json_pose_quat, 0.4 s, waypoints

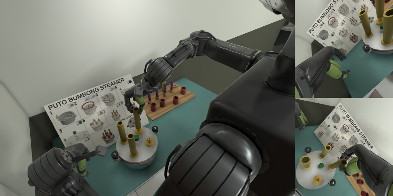R 399 111 1050, -3 2 -100, 95 32 -2, 19, tips 15 29 124, 24 63 126, 6 63 125, -10 43 56, -22 42 51. L 369 369 972, 0 0 -100, -93 36 0, 41, tips 15 -19 124, 23 -75 125, 6 -75 125, -10 -40 66, -22 -39 60. Base. Camera 11 356 1470, 61 -49 -62, -66 -75 -6
{"right": {"position": [0.399, 0.111, 1.050], "rotation": [0.017, -0.582, -0.813, -0.002], "gripper": 0.019, "thumb": [0.015, 0.029, 0.124], "index": [0.024, 0.063, 0.126], "middle": [0.006, 0.063, 0.125], "ring": [-0.010, 0.043, 0.056], "little": [-0.022, 0.042, 0.051]}, "left": {"position": [0.369, 0.369, 0.972], "rotation": [0.001, -0.568, 0.823, 0.000], "gripper": 0.041, "thumb": [0.015, -0.019, 0.124], "index": [0.023, -0.075, 0.125], "middle": [0.006, -0.075, 0.125], "ring": [-0.010, -0.040, 0.066], "little": [-0.022, -0.039, 0.060]}, "base": [0.000, 0.000, 0.000]}

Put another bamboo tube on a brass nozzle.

{"right": {"position": [0.400, 0.109, 1.048], "rotation": [0.017, -0.582, -0.813, -0.001], "gripper": 0.004, "thumb": [0.016, 0.039, 0.122], "index": [0.022, 0.054, 0.123], "middle": [0.006, 0.060, 0.123], "little": [-0.021, 0.041, 0.051]}, "left": {"rotation": [0.001, -0.568, 0.823, 0.001], "index": [0.023, -0.074, 0.125], "ring": [-0.010, -0.040, 0.065], "little": [-0.021, -0.039, 0.060]}, "base": [0.000, 0.001, 0.001]}
